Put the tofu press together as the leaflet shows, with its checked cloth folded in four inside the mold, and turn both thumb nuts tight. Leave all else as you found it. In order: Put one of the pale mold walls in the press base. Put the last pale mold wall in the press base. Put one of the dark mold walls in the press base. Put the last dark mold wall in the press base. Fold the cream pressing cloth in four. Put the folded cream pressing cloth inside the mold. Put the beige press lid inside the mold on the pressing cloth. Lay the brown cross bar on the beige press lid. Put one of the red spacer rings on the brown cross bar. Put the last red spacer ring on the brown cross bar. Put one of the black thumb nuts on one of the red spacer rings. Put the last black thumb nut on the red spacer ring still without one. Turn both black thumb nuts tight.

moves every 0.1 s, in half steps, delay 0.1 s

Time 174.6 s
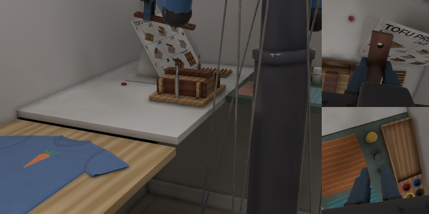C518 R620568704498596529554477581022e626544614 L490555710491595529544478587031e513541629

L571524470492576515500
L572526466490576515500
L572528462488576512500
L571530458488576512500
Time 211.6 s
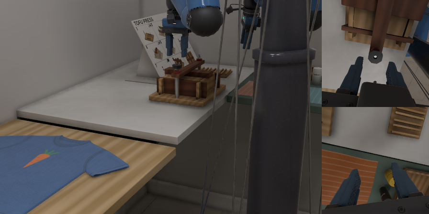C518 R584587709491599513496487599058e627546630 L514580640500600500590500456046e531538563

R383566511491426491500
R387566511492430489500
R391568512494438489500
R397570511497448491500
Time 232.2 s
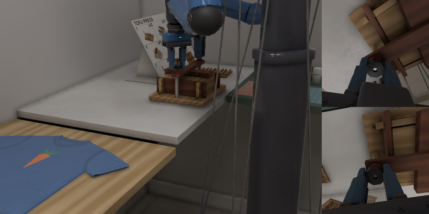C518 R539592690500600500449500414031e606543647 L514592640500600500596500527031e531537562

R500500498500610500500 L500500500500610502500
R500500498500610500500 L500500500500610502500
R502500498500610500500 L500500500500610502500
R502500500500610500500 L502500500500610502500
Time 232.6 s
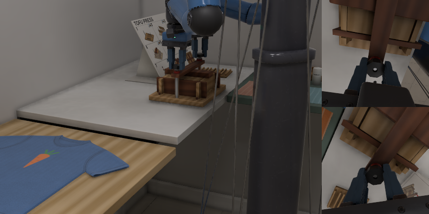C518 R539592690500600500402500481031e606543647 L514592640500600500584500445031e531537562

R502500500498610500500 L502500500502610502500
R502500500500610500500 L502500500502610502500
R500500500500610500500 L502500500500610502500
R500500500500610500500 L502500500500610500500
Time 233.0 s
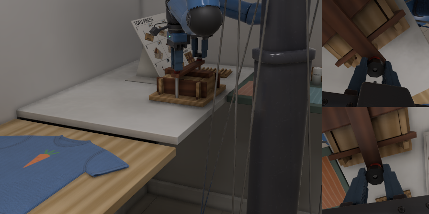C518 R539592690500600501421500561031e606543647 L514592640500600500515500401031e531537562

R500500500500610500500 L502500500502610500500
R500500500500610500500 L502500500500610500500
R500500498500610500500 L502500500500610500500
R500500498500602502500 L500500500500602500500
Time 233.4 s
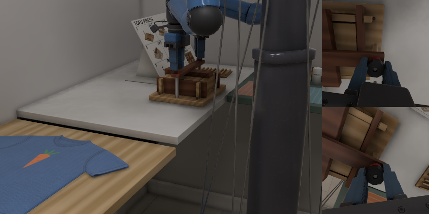C518 R539592690500600500493500600031e605543647 L514592640500600500436500423031e531537562

R500500500500564502500 L502500500500564500500
R500500500500522500500 L502500500500522500500
hold
hold
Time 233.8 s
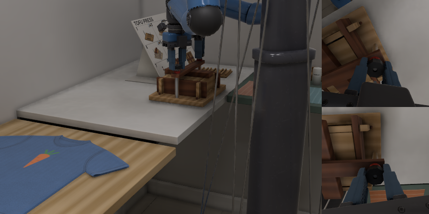C518 R539592690500600500531500595031e605543647 L514592640500600500411500454031e531537562

R500500500500500500515 L500500500500500500515
R500500500500500500511 L500500500500500500511
hold
hold
hold
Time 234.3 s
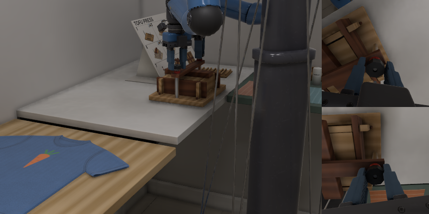C518 R539592690500600500532500595039e605543647 L514592640500600500411500454044e531537562

hold
R502500498500492500500 L502500500500492500500
R502500498500452500500 L500500500500452500500
R500498500500412500500 L500500500502410500500
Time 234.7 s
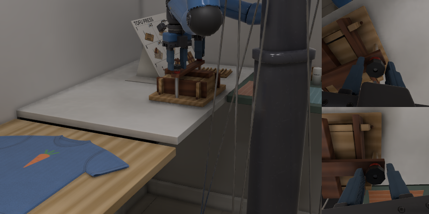C518 R539592690500600500524500597042e605543647 L514592640500600500415500448042e531537562

R498498500500394500500 L500498500502394500500
R500500500500390500500 L500498498500390500500
R500500500500390500500 L498500500500390500500
R500500502500390500500 L500500500500390500500
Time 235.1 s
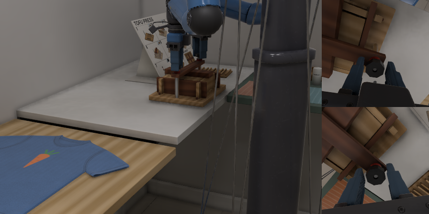C518 R539592690500600500447500585042e605543647 L514592640500600500479500402042e531537562

R500500502500390500500 L502500500500390500500
R500500500500390500500 L502500500500390500500
R500500500500390500500 L500500500500390500500
R500500500500390500500 L500498500502390500500
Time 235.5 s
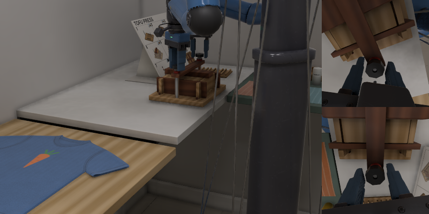C518 R539592690500600501401500516042e606543647 L514592640499600500559500419042e530537562

R500500500500390500500 L500500500502390500500
R500498500500390500500 L500500500500390498500
R500498500500390498500 L500500500500390498500
R500500500500390498500 L500500500500390500500
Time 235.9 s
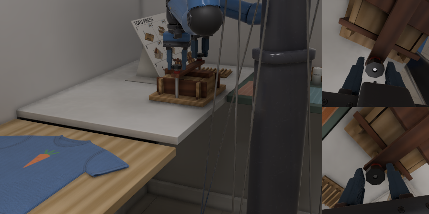C518 R539592690499600500423500437042e606543647 L514592640500600500600500491042e531537562

R500500500500390500500 L500500500500390500500
R500500500500390500500 L500500500500390500500
R500500500500392500500 L500500500500390500500
R500498498500390500500 L500500500502390500500
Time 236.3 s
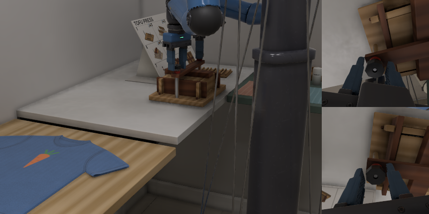C518 R539592690500600500496500400042e605543647 L514592640499600500573501569042e531537562

R500498498500390500500 L500500500502390500500
R500500500500390500500 L500498500500390500500
R500500500500390500500 L500498500500390498500
R502500500500390500500 L500500500502390500500
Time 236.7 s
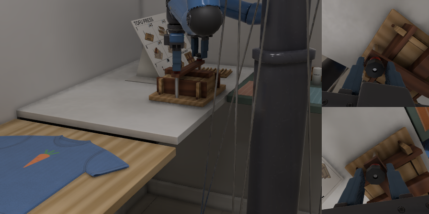C518 R539592690500600500572500431042e605543647 L514592640499600500496500600042e530537562

R502500498500390500500 L500500498500392500500
R500500498500390500500 L500500498500392500500
R500500500500390500500 L500500500500390500500
R500500500502398500500 L500500500502398500500
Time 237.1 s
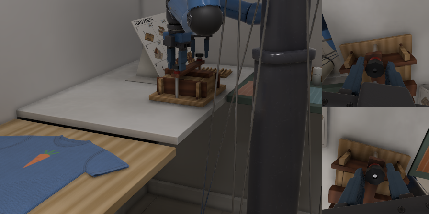C518 R539592690500600500600500508042e605543647 L514592640500600500423500564042e531537562

R500500500502438500500 L500498500502436500500
R500498500500478500500 L502498500500478500500
R500498500
L500500500
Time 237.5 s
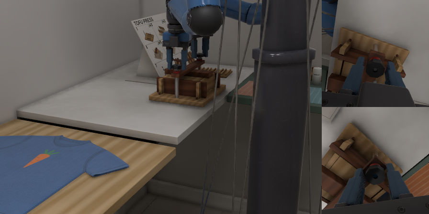C518 R539592690500600500589500545042e605543647 L514592640500600500405500530042e531537562

R500500500500502500460 L498500500500500500460
R500500500500500500460 L500500500500500500460
R500500500500500500460 L500500500500500500460
L500500500500500500464
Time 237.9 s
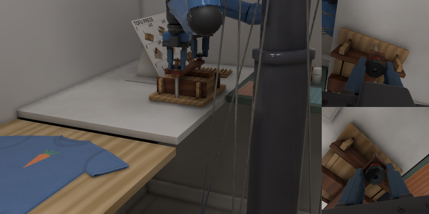C518 R539592690500600500589500545038e605543647 L514592640500600500405500530031e531537562

R500500500500500500469
hold
R500500500500508500500 L500500498500508500500
R500500500500548500500 L500500500500548500500
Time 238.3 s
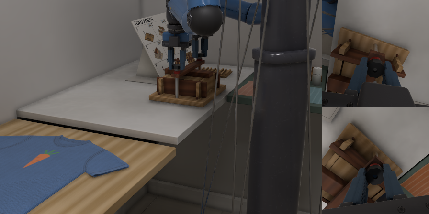C518 R539592690500600500590500544031e605543647 L514592640500600500405500531031e531537562

R500500500500588500500 L500500500500590500500
R500500500500606500500 L500498500500606500500
R500500500500610500500 L500498500500608500500
R500500500500610500500 L500500500500610500500
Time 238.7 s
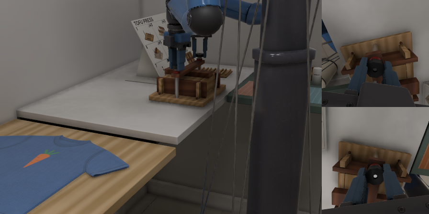C518 R539592690500600500598500480031e605543647 L514592640500600500444500583031e531537562

R500500498500610500500 L500500500500610500500
R500500498500610500500 L500500500500610500500
R500500498500610500500 L500500500500610502500
R500500498500610500500 L500500500500610502500
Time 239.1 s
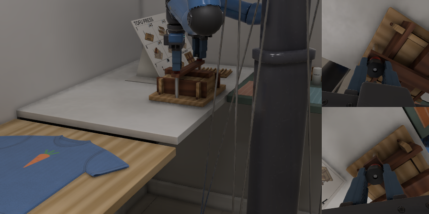C518 R539592690500600500550500413031e605543647 L514592640500600500524500597031e531537562

R500500498500610500500 L500500500500610502500
R502500498500610500500 L500500500500610502500
R502500498500610500500 L500500500500610502500
R502500498500610500500 L500500500500610502500
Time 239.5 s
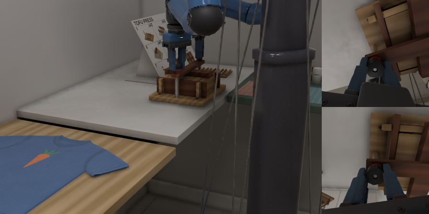C518 R539592690500600500468500405031e605543647 L514592640500600500589500546031e531537562

R500500500500610500500 L502500500500610502500
R502500498500610500500 L502500500500612502500
R502500498500610500500 L502500500500610502500
R502500498500610500500 L502500500500610502500
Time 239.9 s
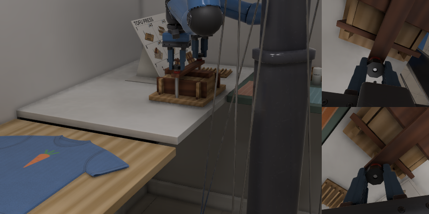C518 R539592690500600500408500461031e605543647 L514592640500600500593500464031e531537562

R502500498500610500500 L502500500500610502500
R500500498500610500500 L502500500500610502500
R500500498500610500500 L502500500500610502500
R500500498500610500500 L502500500500612502500
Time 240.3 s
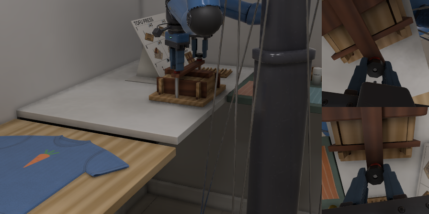C518 R539592690500600500410500543031e606543647 L514592640500600500535500406031e531537562

R500500498500610500500 L502500500500610500500
R500500498500610500500 L502500500500610500500
R500500498500610500500 L502500500500610500500
R500500498500610500500 L502500500500610500500
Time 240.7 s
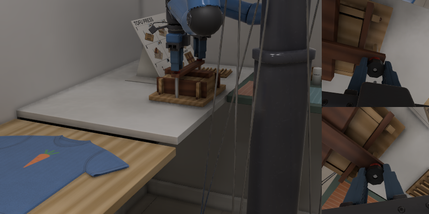C518 R539592690500600500472500596031e606543647 L514592640500600500453500412031e531537562

R500500500500602500500 L502500500500602500500
R500500500500564500500 L502500500500564500500
L502500500500522500500
hold
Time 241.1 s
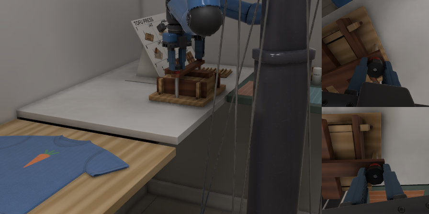C518 R539592690500600500531500595031e606543647 L514592640500600500411500454031e531537562

hold
R500500500500500500514 L502500500500500500514
R500500500500500500511 L502500500500500500511
hold
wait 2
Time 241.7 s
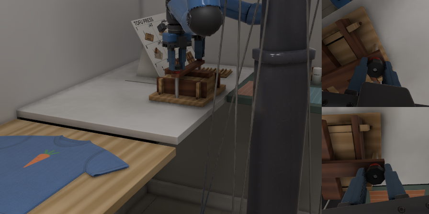C518 R539592690500600500531500595041e606543647 L514592640500600500411500454031e531537562

hold
hold
hold
R500498500500476500500 L500498498500474500500
